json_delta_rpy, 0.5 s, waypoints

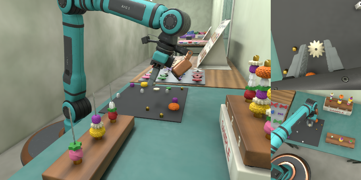R 536 -285 98, -36 6 -93, 16 99 0, 30. Camera 583 -982 301, -15 93 -32, 99 15 -4

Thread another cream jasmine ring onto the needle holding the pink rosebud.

{"arm": {"position": {"x": -39.1, "y": -137.9, "z": 39.8}, "rotation": {"roll": -0.2, "pitch": 0.3, "yaw": -0.2}, "grip": 0.25}}
